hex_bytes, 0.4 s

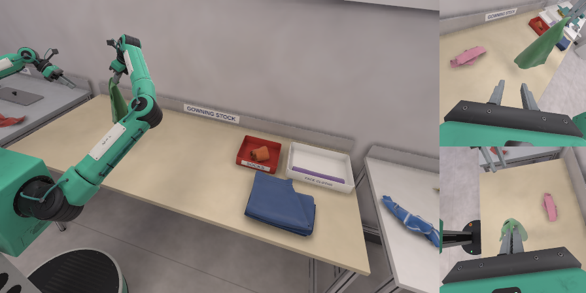R -470 480 1079, -51 85 15, 28 0 96, 3. L -724 550 1131, 73 68 4, 28 -25 -93, 36. Base. Camera 901, 4 62 78, 100 -7 0

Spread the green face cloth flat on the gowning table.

800800800800800800FBD6C47AF90668890ED3BABC800800800
